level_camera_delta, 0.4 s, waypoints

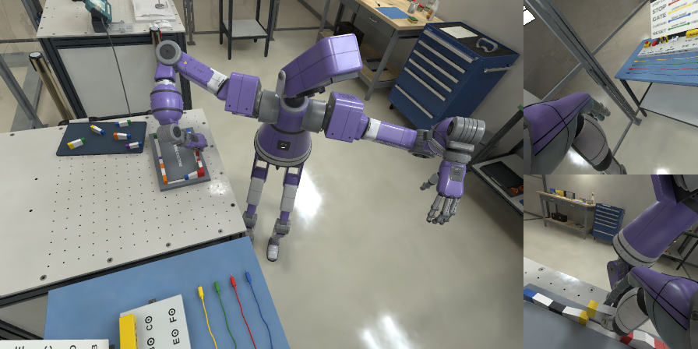R -198 900 909, -12 94 32, 93 -1 37, 10, tips 15 35 124, 23 60 125, 7 60 125, -10 42 57. L 562 627 479, 0 100 0, 17 0 99, 96, tips 15 12 123, 21 -106 124, 4 -106 125, -13 -107 122. Base. Camera 978, 8 75 65, 99 -11 0

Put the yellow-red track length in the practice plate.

R500511497503499500490t501508498i500497499m500496498r500500500 L500500500 B500500500
